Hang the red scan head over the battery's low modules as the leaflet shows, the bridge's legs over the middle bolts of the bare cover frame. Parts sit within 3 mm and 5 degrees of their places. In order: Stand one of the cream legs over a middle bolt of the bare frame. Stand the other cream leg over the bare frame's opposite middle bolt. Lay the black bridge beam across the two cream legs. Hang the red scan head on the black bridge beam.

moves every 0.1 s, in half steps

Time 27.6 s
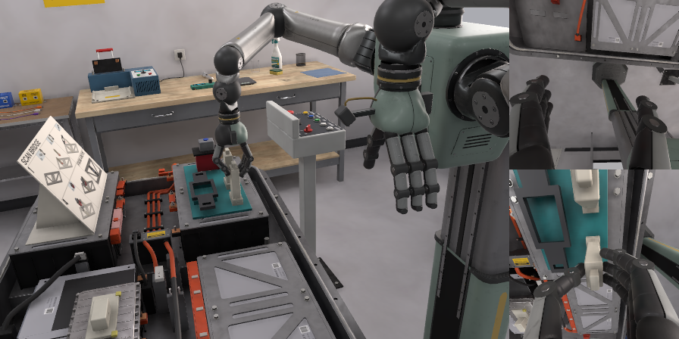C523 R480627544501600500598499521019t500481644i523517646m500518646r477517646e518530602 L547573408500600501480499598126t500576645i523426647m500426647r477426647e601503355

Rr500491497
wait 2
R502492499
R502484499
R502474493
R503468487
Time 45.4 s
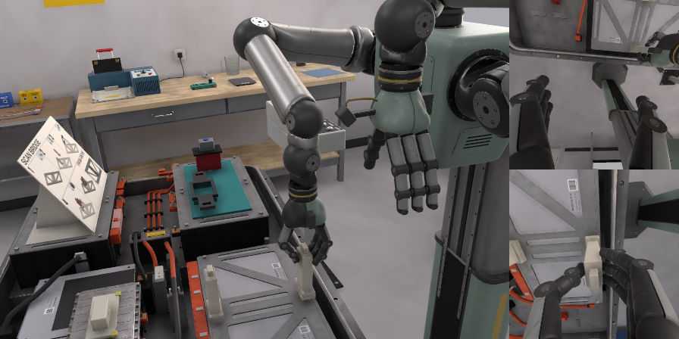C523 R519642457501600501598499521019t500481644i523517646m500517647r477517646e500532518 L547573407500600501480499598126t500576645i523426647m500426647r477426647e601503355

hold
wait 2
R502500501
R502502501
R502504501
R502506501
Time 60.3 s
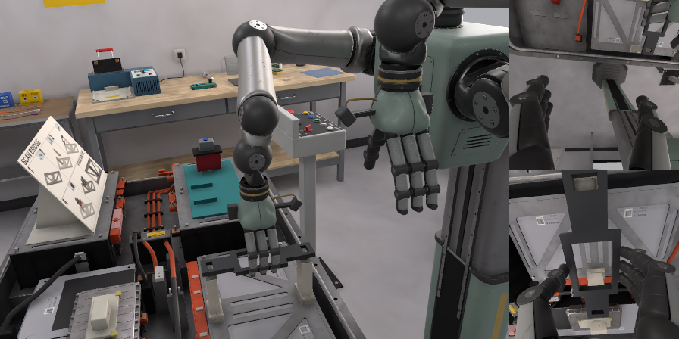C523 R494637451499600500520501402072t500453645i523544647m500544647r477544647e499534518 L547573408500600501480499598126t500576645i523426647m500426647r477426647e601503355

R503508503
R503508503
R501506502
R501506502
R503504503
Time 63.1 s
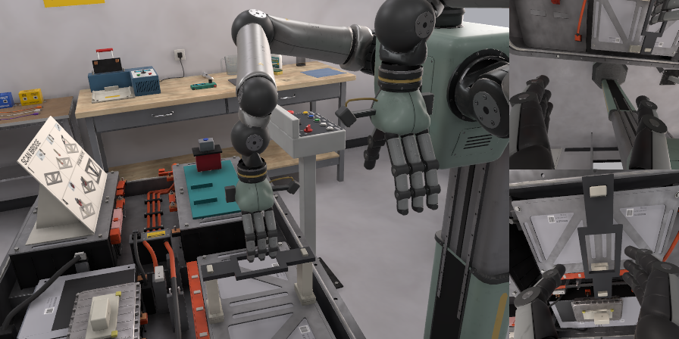C523 R493627457499600500520501402086t500447645i523551647m500552647r477551647e498528526 L547573407500600501480499598126t500576645i523426647m500426647r477426647e601503355

R477480603t500511500i500488500m500489500r500488500
R474486608t500507500i500489500m500489500r500488500
R476488607i500495500m500495500r500495500
R476488607t500504500i500495500m500495500r500495500e510488593
R476486607t500506500m500496500e515488591
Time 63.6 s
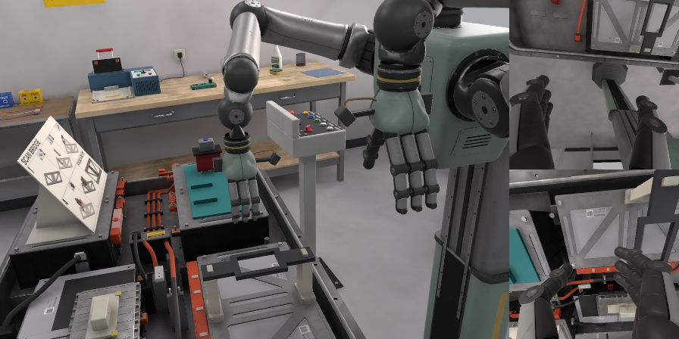C523 R486624483499600500520500402065t500457645i523539647m500540647r477539647e498524553 L547573408500600501480499598126t500576645i523426647m500426647r477426647e601503355

R477486609t500501500i500495500m500495500r500495500e520494592
R477488611502500499500i500499500m500499500r500499500e525494587
R475488610t500502500m500499500e529494581
R475488610e533498580
R476488607e534502576
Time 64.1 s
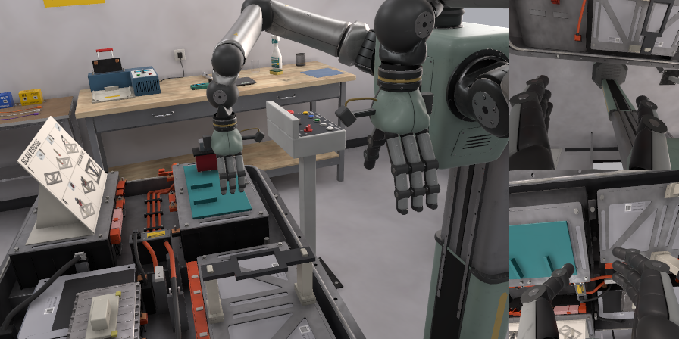C523 R478620515500600500520500402058t500461645i523536647m500536647r477536647e505522578 L547573408500600501480499598126t500576645i523426647m500426647r477426647e601503355

R476486607e537502569
R477488609e540502566
R478488607
R477486609
R477488609
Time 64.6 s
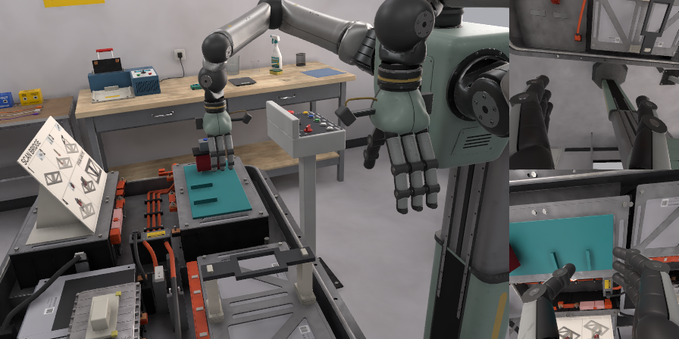C523 R470617544500600500520500402056t500462645i523536647m500536647r477536647e516524597 L547573408500600501480499598126t500576645i523426647m500426647r477426647e601503355

R477490609502500499500e532504537
R476492607
R474492608
R476494605
R478496607
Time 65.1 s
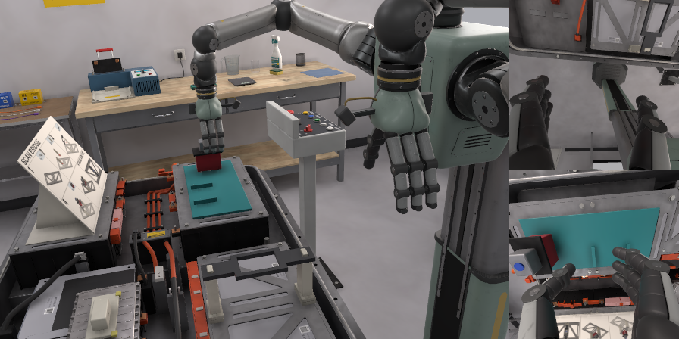C523 R462615574501600500520500402056t500462645i523536647m500536647r477536647e525527607 L547573408500600501480499598126t500576645i523426647m500426647r477426647e601503355

R478500607e508502508
R478502605
R478502597
R481506587
R487504561
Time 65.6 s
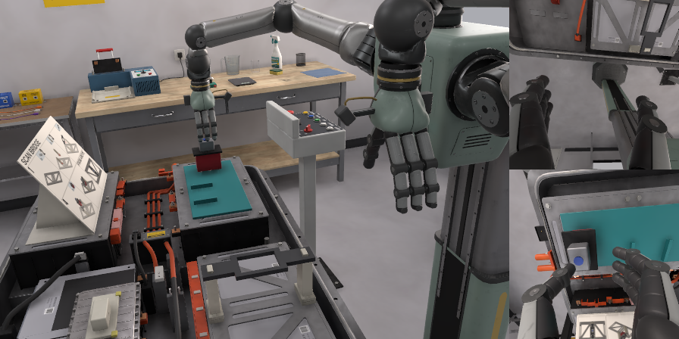C523 R455616601501600500520500402056t500462645i523536647m500536647r477536647e526529609 L547573408500600501480499598126t500576645i523426647m500426647r477426647e601503355

R493502537
R498498515
hold
hold
R504498499500500500500
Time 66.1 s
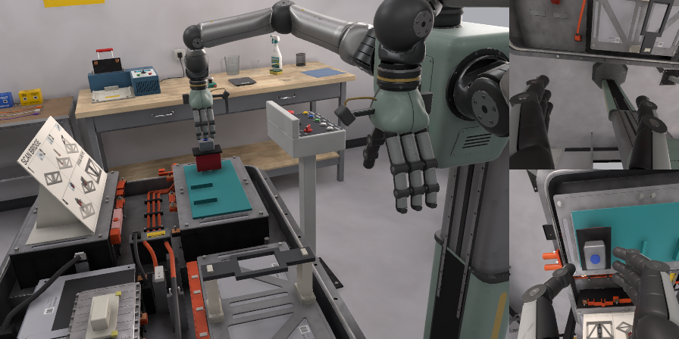C523 R454617606501600501520501402056t500462645i523536647m500536647r477536647e525529608 L547573408500600501480499598126t500576645i523426647m500426647r477426647e601503355

hold
hold
hold
hold
R503496495
R502496493
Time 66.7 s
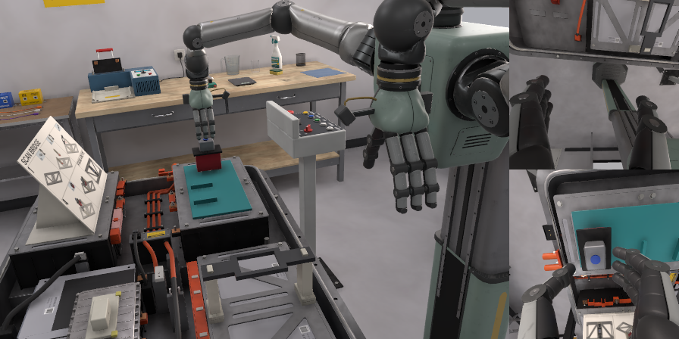C523 R454617606501600501520500402056t500462645i523536647m500536647r477536647e525529608 L547573408500600501480499598126t500576645i523426647m500426647r477426647e601503355

hold
hold
hold
R506508498
R508518498500498500500t500502500i500498500m500498500r500498500
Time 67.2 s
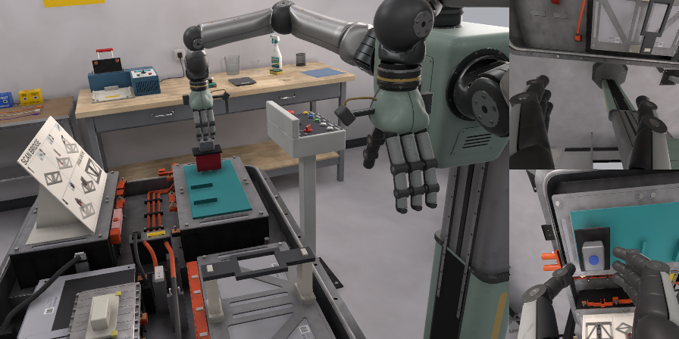C523 R454618606501600501521500402056t500462645i523536647m500536647r477536647e525529608 L547573408500600501480499598126t500576645i523426647m500426647r477426647e601503355

R506530498t500505500i500495500m500495500r500495500
R506538498
R504534499t500503500i500499500m500498500r500499500
R504524501t500509498i500496499m500495499r500496499
R502510499t500502500i500499500m500499500r500499500
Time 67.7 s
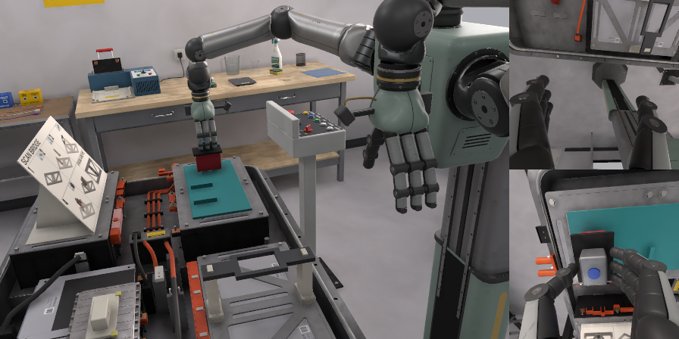C523 R455626606501600501521500402047t500467645i523532647m500532647r477532647e525533609 L547573408500600501480499598126t500576645i523426647m500426647r477426647e601503355

Rt500507498i500496499m500496499r500496499
Rt500499500i500500501m500501500r500500501
R504498499t500501500i500499500m500498500r500499500
R504498499t500504500i500496500m500496500r500496500
Ri500495500r500495500
Rt500504500i500495500m500495500r500495500
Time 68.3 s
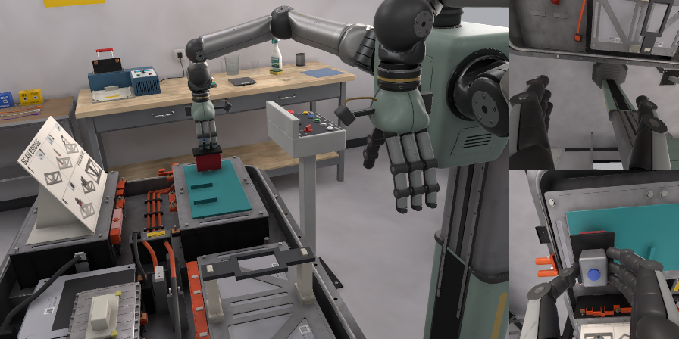C523 R455627606501600501521500402036t500472645i523527647m500526646r477527646e525533609 L547573408500600501480499598126t500576645i523426647m500426647r477426647e601503355

Rt500499500i500495500m500495500r500495500
Ri500499500m500501500r500495500
Rt500504500i500498500m500499500r500499500
Rt500512497i500496499m500496499r500497499
Rt500518495i500493498m500492498r500494498
Rt500518494i500491497m500491497r500492497
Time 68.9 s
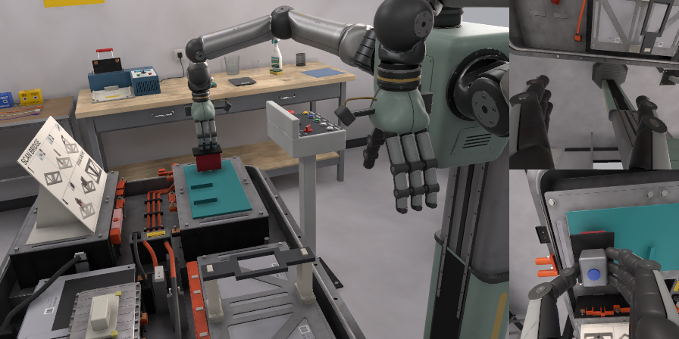C523 R455627606501600501521500402033t500474645i523525647m500525647r477525647e525533609 L547573408500600501480499598126t500576645i523426647m500426647r477426647e601503355

Ri500490497m500490497r500491497
hold
Rr500491498
Rm500491498
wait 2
R503490497
R503482497
R504470493
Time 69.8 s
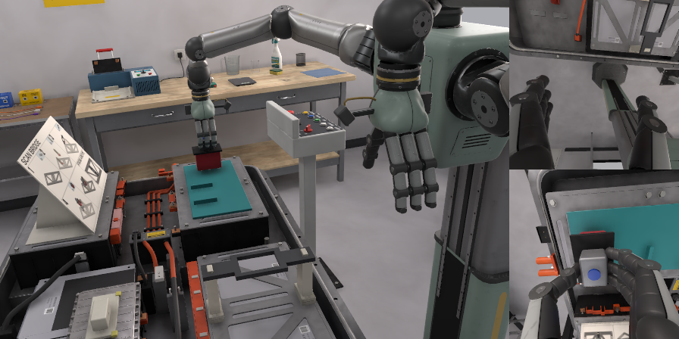C523 R455625606501600501521500402033t500474644i523525646m500525646r477525647e525533609 L547573408500600501480499598126t500576645i523426647m500426647r477426647e601503355

R507462486
R509456473
R514458457
R516460442
R519464429
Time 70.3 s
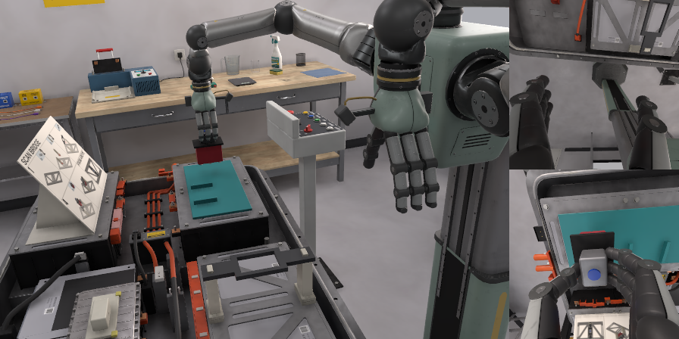C523 R457616597501600501521501402033t500474644i523525646m500525646r477525647e527530610 L547573408500600501480499598126t500576645i523426647m500426647r477426647e601503355

R523472413
R527482404e491486488
R529486397e485482481
R528484394e479482476
R528486394e474484472
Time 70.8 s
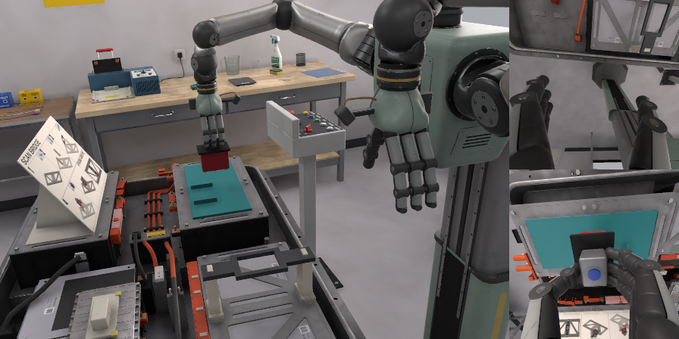C523 R464612569501600501521501402033t500474644i523525646m500525646r477525647e525526607 L547573408500600501480499598126t500576645i523426647m500426647r477426647e601503355

R527486396e472476464
R529488395e472466458
R529486395e470470454
R529486395e467478451
R529488397e466482447
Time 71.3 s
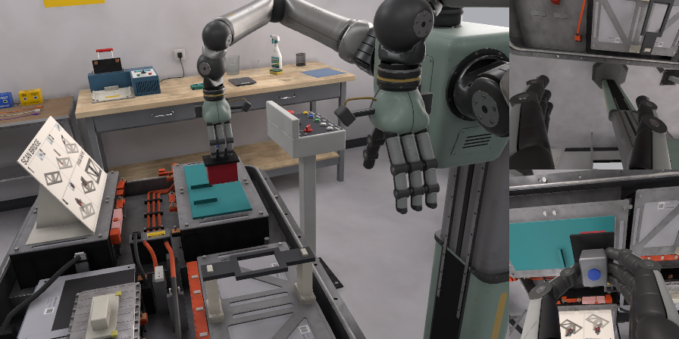C523 R472609540501600501521501402033t500474644i523525646m500525646r477525647e518519596 L547573408500600501480499598126t500576645i523426647m500426647r477426647e601503355

R527490396e464484441
R527490398e463486437
R529492395e463486431
R527492396e470476423
R529494395e475470413
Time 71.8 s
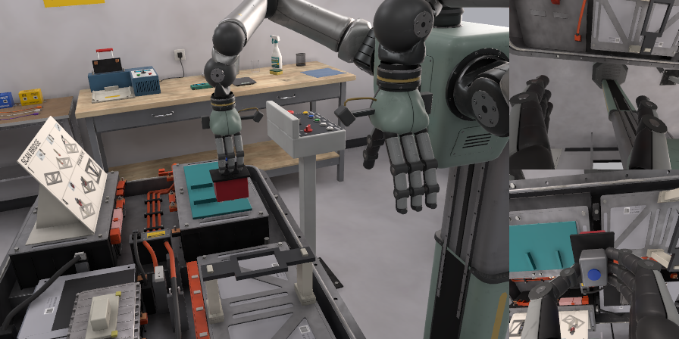C523 R478608515501600501521501402033t500474644i523525646m500525646r477525647e509514578 L547573408500600501480499598126t500576645i523426647m500426647r477426647e601503355

R527492398e478478415
R527494398e478492415
R525496398e480498414
R526498400e483500411
R526496400e487502410
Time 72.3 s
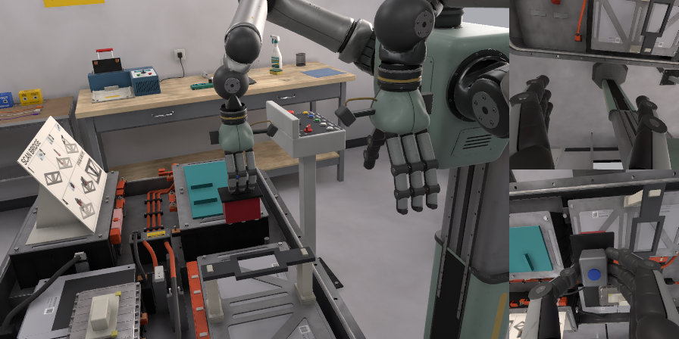C523 R486608484500600501521501402033t500474644i523525646m500525646r477525647e504511553 L547573408500600501480499598126t500576645i523426647m500426647r477426647e601503355

R527498398e492504407
R528498400e498506405
R526502409e502508413
R521504422
R517508438
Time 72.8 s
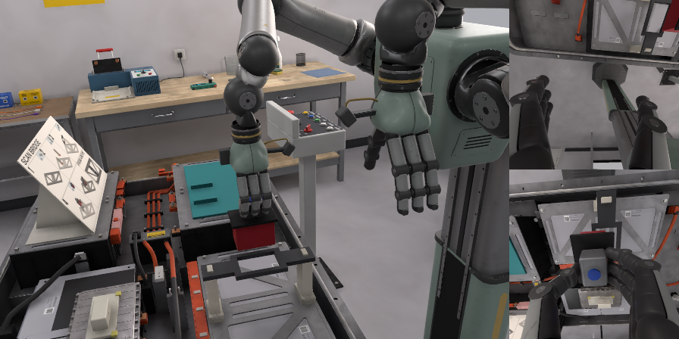C523 R492610458500600502521501402033t500474644i523525646m500525646r477525647e504512529 L547573407500600501480499598126t500576645i523426647m500426647r477426647e601503355

R515514453
R510514468499500502500
R507510480
R504508491
R504508499
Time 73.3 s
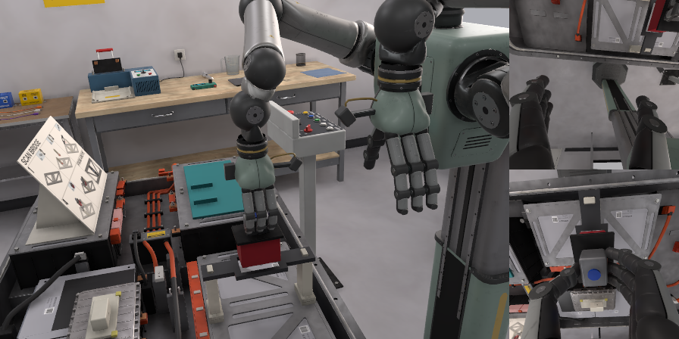C523 R494614451499600501521501402033t500474644i523525646m500525646r477525647e504516520 L547573408500600501480499598126t500576645i523426647m500426647r477426647e601503356

hold
R501498504
hold
hold
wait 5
R504496507
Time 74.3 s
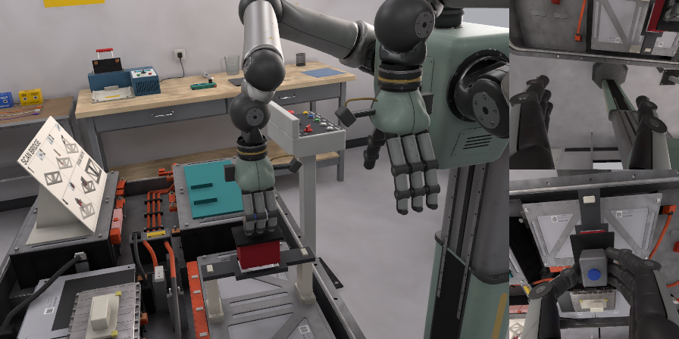C523 R494615451499600501521501402033t500474644i523525646m500525646r477525647e504517520 L547573407500600501480499598126t500576645i523426647m500426647r477426647e601503356

hold
R502496506
hold
hold
hold
R502496501
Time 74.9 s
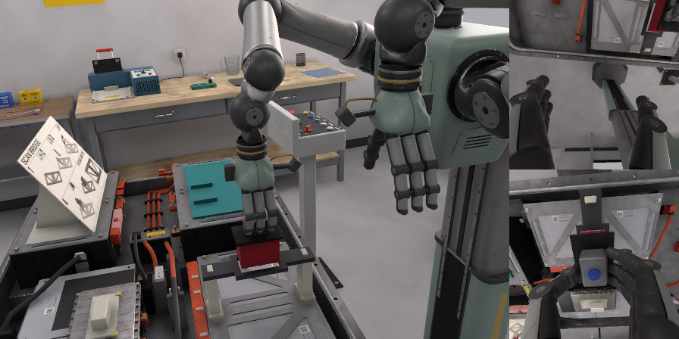C523 R494615451499600501521501402033t500474644i523525646m500525646r477525647e504517521 L547573407500600501480499598126t500576645i523426647m500426647r477426647e601503355

R502502501
R503508503
R503512503
R501512504
R501514504
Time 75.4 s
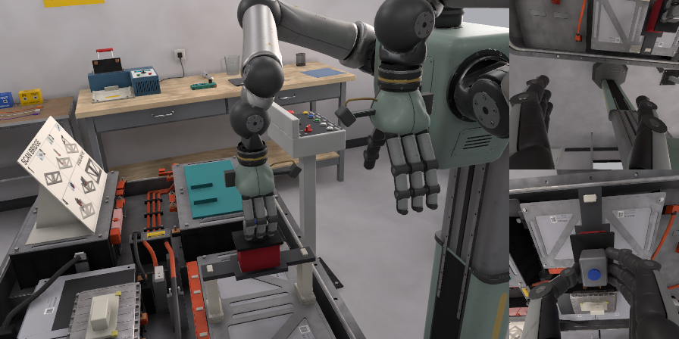C523 R494618451499600501521501402033t500474644i523525646m500525646r477525647e503518520 L547573408500600501480499598126t500576645i523426647m500426647r477426647e601503355

R503518503
R502522501
R503526503
R501528504e497514490
R501528504
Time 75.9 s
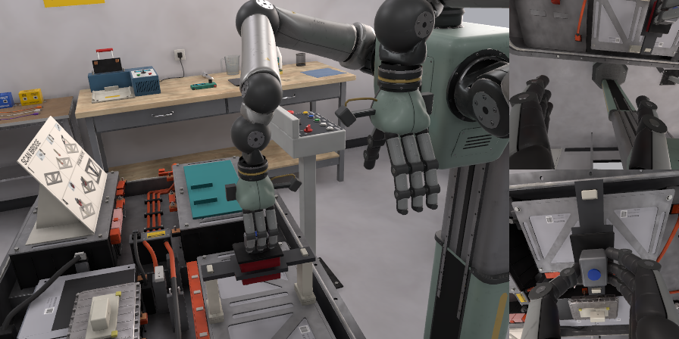C523 R494626451499600501521501402033t500474644i523525646m500525646r477525647e502523519 L547573407500600501480499598126t500576645i523426647m500426647r477426647e601503355

R503522503
R502518501
R502512501
R503508503
R503506503
